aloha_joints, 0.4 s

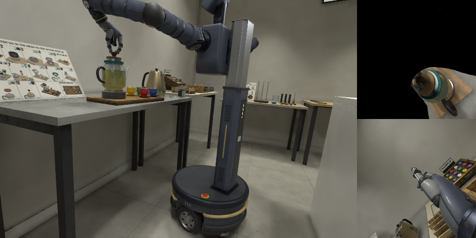R joints 30 115 -70 87 53 76 133, 388 -548 1170, 36 93 8, 90 -37 23, 0, tips 64 96 80, 23 80 105, 5 84 111, -13 79 106, -32 68 91. L joints 66 98 -55 78 129 -111 -99, 310 565 1061, 1 -1 -100, 3 100 -1, 18, tips 15 -29 125, 24 -62 126, 6 -63 125, -9 -40 62, -21 -40 56. Torso joints 668. Base. Camera -601 1156 931, 61 -77 -19, -77 -63 7
[1.160, 1.716, -0.963, 1.365, 2.253, -1.943, -1.734, 0.19, 0.015, -0.029, 0.125, 0.024, -0.062, 0.126, 0.006, -0.063, 0.125, -0.009, -0.040, 0.062, -0.021, -0.040, 0.056, 0.524, 2.009, -1.228, 1.512, 0.923, 1.327, 2.329, 0.00, 0.064, 0.096, 0.080, 0.023, 0.080, 0.105, 0.005, 0.084, 0.111, -0.013, 0.079, 0.106, -0.032, 0.068, 0.091, 0.668, 0.000, 0.000, 0.000]

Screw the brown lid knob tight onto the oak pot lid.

[1.145, 1.933, -1.065, 1.544, 2.352, -1.524, -1.347, 0.51, 0.016, -0.010, 0.124, 0.023, -0.080, 0.125, 0.006, -0.079, 0.125, -0.009, -0.040, 0.064, -0.021, -0.040, 0.058, 0.524, 2.008, -1.229, 1.511, 0.923, 1.329, 2.330, 0.00, 0.065, 0.096, 0.080, 0.023, 0.080, 0.105, 0.005, 0.084, 0.112, -0.013, 0.078, 0.106, -0.032, 0.068, 0.091, 0.668, 0.000, 0.000, 0.000]
